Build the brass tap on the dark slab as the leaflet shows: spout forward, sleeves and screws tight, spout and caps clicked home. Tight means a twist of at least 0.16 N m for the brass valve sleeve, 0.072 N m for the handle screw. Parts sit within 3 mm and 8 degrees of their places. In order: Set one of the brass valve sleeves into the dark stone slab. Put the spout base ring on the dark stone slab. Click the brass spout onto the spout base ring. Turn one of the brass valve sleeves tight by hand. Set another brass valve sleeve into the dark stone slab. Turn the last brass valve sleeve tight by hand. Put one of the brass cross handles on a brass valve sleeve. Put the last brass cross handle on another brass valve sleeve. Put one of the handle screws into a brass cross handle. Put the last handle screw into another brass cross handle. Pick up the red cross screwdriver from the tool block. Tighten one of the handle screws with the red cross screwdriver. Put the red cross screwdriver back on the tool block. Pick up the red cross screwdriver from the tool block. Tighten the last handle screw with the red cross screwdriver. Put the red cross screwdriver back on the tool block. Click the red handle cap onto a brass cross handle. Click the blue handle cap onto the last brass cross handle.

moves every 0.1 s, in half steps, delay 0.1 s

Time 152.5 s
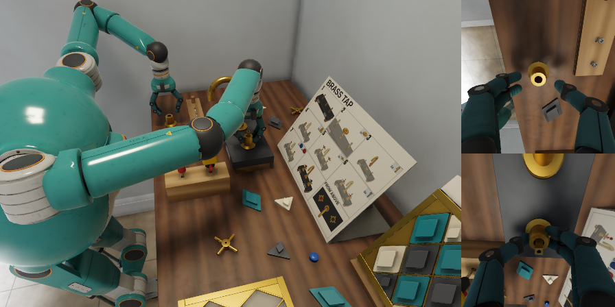C540 R510648444500600499599500513022t500480645i512519646m488519646e482595376 L434654501500600500599500511052t500535645i512466646m488466646e371572532

R502500503502602499500
R502500503499602498500
R503500501499602498500e498498501
R503500501502602499500
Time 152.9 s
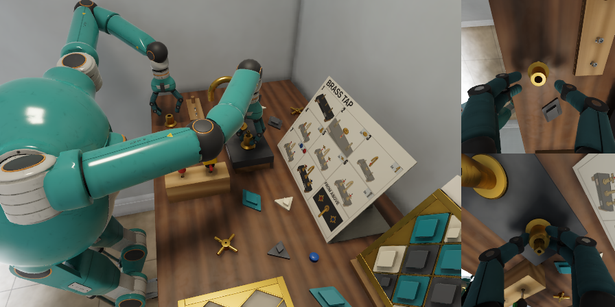C540 R510648444500600499580500440022t500480645i512519646m488519646e481596376 L434654501500600500599500511052t500535645i512466646m488466646e371572532

R503500501502602499500
R503500501500602500500
R502500499500592500500e499498503
R502500499500570500500
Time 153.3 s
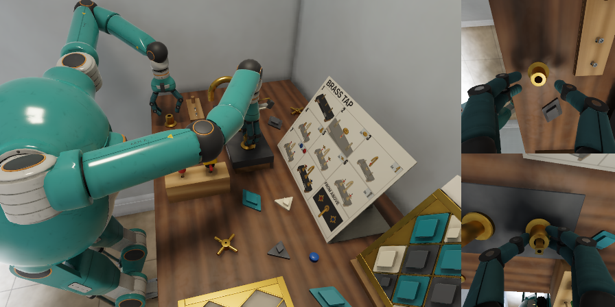C540 R511648444500600500519500402022t500480645i512519646m488519646e481596376 L434654501500600500599500511052t500535645i512466646m488466646e371572532

R502500499500544500500
R502500499500520500500
hold
hold
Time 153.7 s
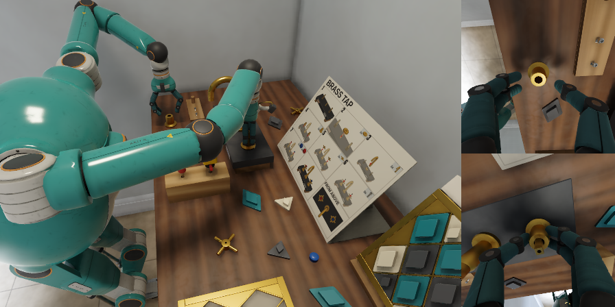C540 R511648444500600500499500400022t500480645i512519646m488519646e481597376 L434654501500600500599500511052t500535645i512466646m488466646e371572532

Rt500514495i500491497m500492497
Rt500505499i500497499m500497499
Rt500499500i500501500m500501500
Rt500498500i500502500m500502500
Rt500497500i500503500m500503500
Rt500496500i500504500m500504500
Rt500492500i500507500m500507500
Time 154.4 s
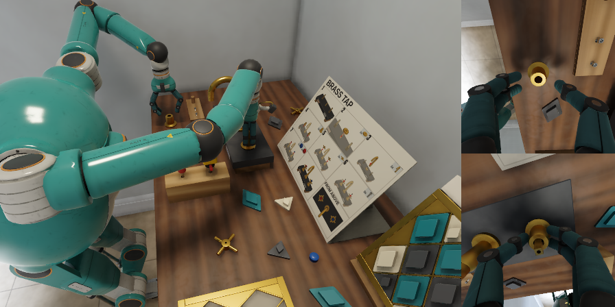C540 R511648444500600500499500400029t500476646i512523646m488522646e481596376 L434654501500600500599500511052t500535645i512466646m488466646e371572532

Rt500494500i500506500
hold
hold
R498500501500496500500m500501500
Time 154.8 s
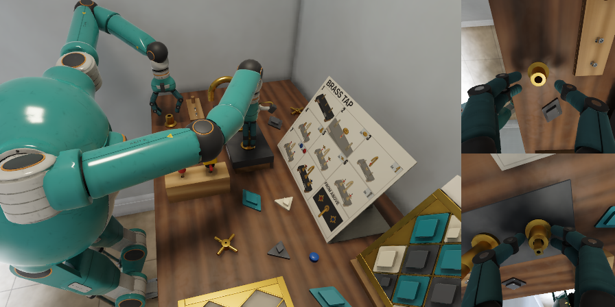C540 R511648444500600500499500400041t500470646i512528646m488528646e481596376 L434654501500600500599500511052t500535645i512466646m488466646e371572532

R498500501500478500500
R500502500500456500500
R500502500500430500500
R500500500500410500500
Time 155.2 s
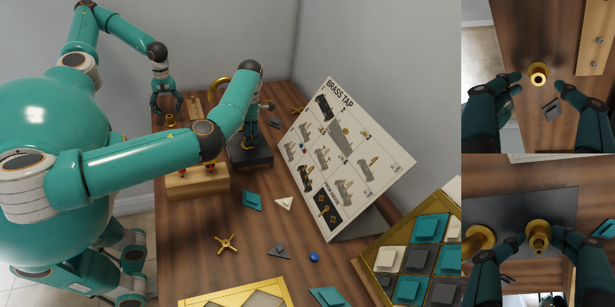C540 R511648444500600500531500405041t500470646i512529646m488528646e481597376 L434654501500600500599500511052t500535645i512466646m488466646e371572532

R501500502500402500500
R501500502500398500500e500490500
R500500500500398500500
R502498499500398500500
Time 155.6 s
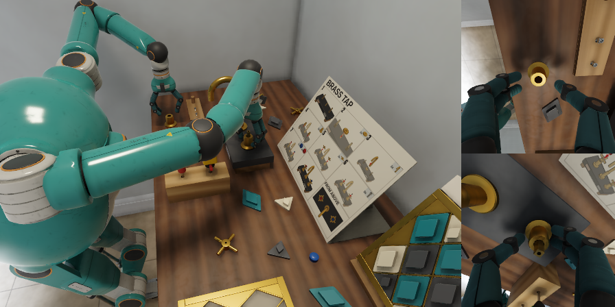C540 R511648445500600500588500452041t500470646i512529646m488528646e481595376 L434654501500600500599500511052t500535645i512466646m488466646e371572532

R499500498500398500500
R500500500500398500500
R500500500500398500500
R500500500500398500500e500492500
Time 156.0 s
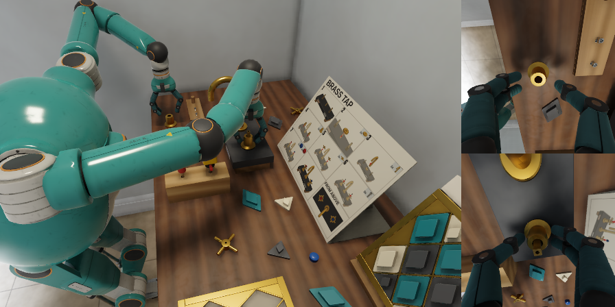C540 R511648444500600500596500527041t500470646i512529646m488528646e481596376 L434654501500600500599500511052t500535645i512466646m488466646e371572532

R501500497498398501500
R502498499498398501500
R500500500500400500500
R500498500500400500500
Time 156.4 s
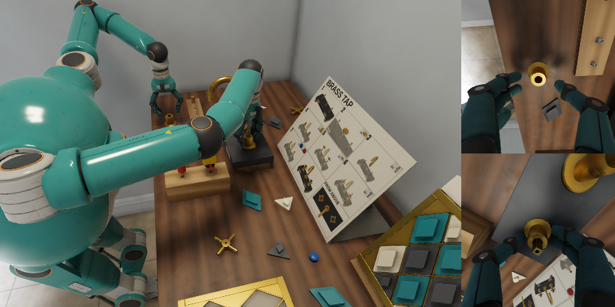C540 R511648444500600500551500586041t500470646i512529646m488528646e481595376 L434654501500600500599500511052t500535645i512466646m488466646e371571532

R500500500500398500500
R498500501500398500500e502494499
R500500500500398500500
R501500502500398500500
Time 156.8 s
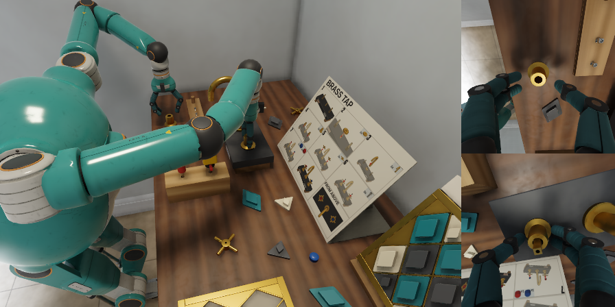C540 R511648444500600500476500597041t500470646i512529646m488528646e481594376 L434654501500600500599500511052t500535645i512466646m488466646e371572532

R499500503500400500500
R498502501500398500500
R500500500500398500500e500494500
R500500500498398501500
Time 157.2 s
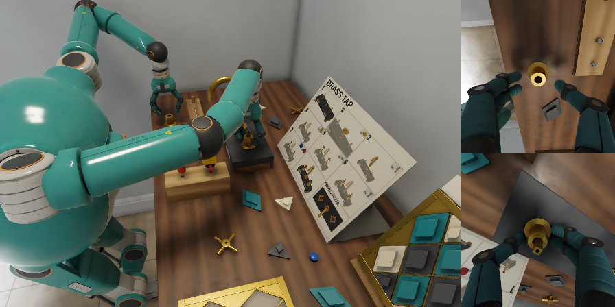C540 R511648444500600500416500554041t500470646i512529646m488528646e481594376 L434654501500600500599500511052t500535645i512466646m488466646e371571532

R500498500500398500500
R500502500500398500500
R500500500500400500500
R498500501500398500500e502494499
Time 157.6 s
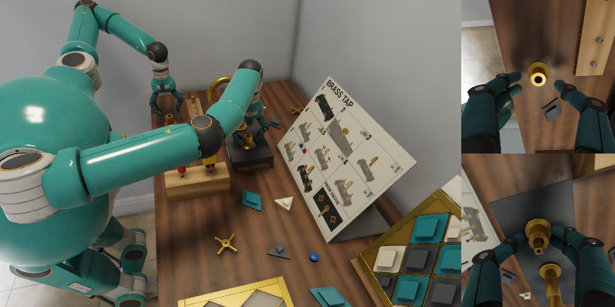C540 R511648444500600500402500480041t500470646i512529646m488528646e481594376 L434654501500600500599500511052t500535645i512466646m488466646e371571532

R500500500500398500500
R502498499500402500500
R500498500500420500500
R500500500500442500500
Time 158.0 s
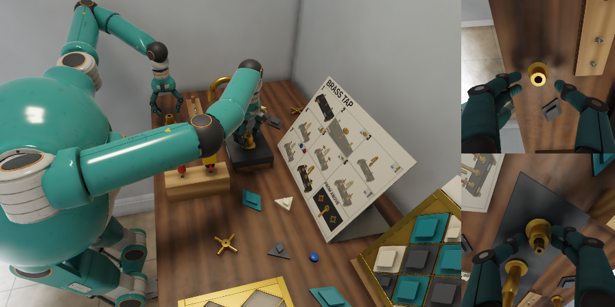C540 R511648444500600500438500422041t500470646i512529646m488528646e481593376 L434654501500600500599500511052t500535645i512466646m488466646e371572532

R500500500500468500500
hold
hold
Rt500504500i500496500m500497500
